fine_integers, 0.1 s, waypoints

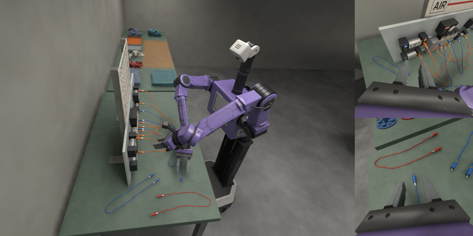R 464 227 54, 30 68 -67, 91 -41 0, 45. L 608 212 302, 51 -54 -67, -73 -69 0, 28. Base. Camera 771 780 954, -31 -71 -64, -94 33 8
46401,22729,5397,-21188,-13670,-9432,4548,60824,21216,30200,23968,-10297,10676,2818,0,0,0

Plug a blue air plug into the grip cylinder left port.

46588,23348,4980,-21193,-13677,-9429,2848,60854,21207,30141,23968,-10294,10676,2817,1,1,2
